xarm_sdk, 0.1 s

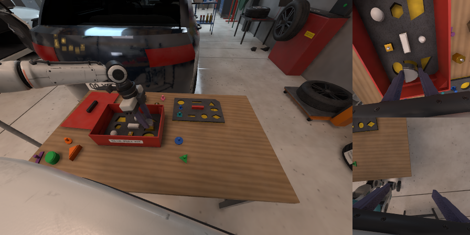R 336 -380 333, 0 0 -100, 0 -100 0, 128. L 451 262 68, 4 -23 -97, 98 18 0, 43. Base. Head 17 49. Camera 145 23 521, 62 19 -76, 30 -96 0
right.set_servo_cartesian([336.3, -380.1, 333.1, 180.0, 0.1, 0.0])
right.set_gripper_position(850)
left.set_servo_cartesian([451.1, 262.1, 68.2, -179.7, 13.6, 100.2])
left.set_gripper_position(288)
base.move(0.0, 0.0, 0.0)
head.move(17.2, 49.3)

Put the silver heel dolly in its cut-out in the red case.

right.set_servo_cartesian([336.1, -380.4, 333.1, 180.0, 0.0, 0.0])
left.set_servo_cartesian([451.9, 262.2, 60.6, -180.0, 13.5, 104.0])
left.set_gripper_position(223)
base.move(0.1, 0.0, 0.0)
head.move(17.1, 49.3)
